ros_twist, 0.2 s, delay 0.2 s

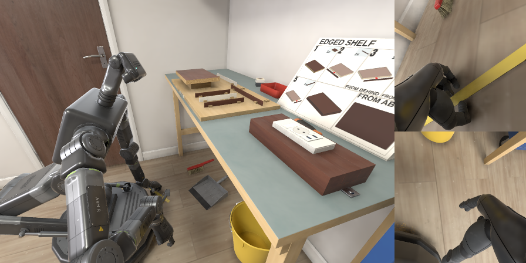R 331 -240 340, -41 28 -87, 71 -50 -50, 96, tips 15 -12 123, 24 104 125, 6 106 125, -10 40 66, -21 39 60. L 249 328 -3, -7 3 -100, -74 -67 4, 16, tips 17 -25 106, 17 -68 108, 7 -43 74, -10 -40 66, -22 -39 60. Base. Camera 443 -743 1147, 13 86 -49, 98 -17 -3

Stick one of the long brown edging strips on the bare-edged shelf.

right_twist: {linear: {x: 0.000, y: 0.000, z: 0.000}, angular: {x: 0.00, y: 0.00, z: 0.00}}
right_gripper: {position: 0.096}
right_thumb: {thumb_x: 0.000, thumb_y: 0.000, thumb_z: 0.000}
right_index: {index_x: 0.000, index_y: 0.000, index_z: 0.000}
right_middle: {middle_x: 0.000, middle_y: 0.000, middle_z: 0.000}
right_ring: {ring_x: 0.000, ring_y: 0.000, ring_z: 0.000}
right_little: {little_x: 0.000, little_y: 0.000, little_z: 0.000}
left_twist: {linear: {x: -0.002, y: -0.001, z: -0.006}, angular: {x: 0.01, y: 0.06, z: 0.01}}
left_gripper: {position: 0.016}
left_thumb: {thumb_x: 0.000, thumb_y: 0.000, thumb_z: 0.000}
left_index: {index_x: 0.000, index_y: 0.000, index_z: 0.000}
left_middle: {middle_x: 0.000, middle_y: 0.000, middle_z: 0.000}
left_ring: {ring_x: 0.000, ring_y: 0.000, ring_z: 0.000}
left_little: {little_x: 0.000, little_y: 0.000, little_z: 0.000}
cmd_vel: {linear: {x: 0.000, y: 0.000}, angular: {z: 0.00}}
